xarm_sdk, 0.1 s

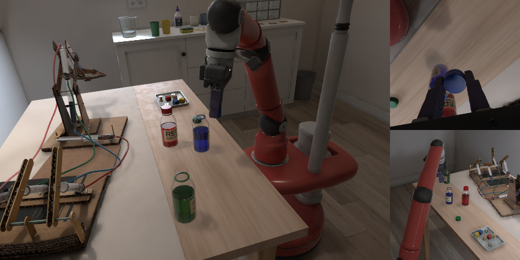R 438 319 149, 12 1 -99, 54 84 7, 29. Camera 657 916 443, -23 -85 -48, -96 29 -5
arm.set_servo_cartesian([437.8, 318.6, 149.5, 176.0, 5.4, 146.7])
arm.set_gripper_position(226)

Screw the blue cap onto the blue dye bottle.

arm.set_servo_cartesian([450.4, 273.3, 158.7, 177.9, 9.2, 170.9])
arm.set_gripper_position(0)
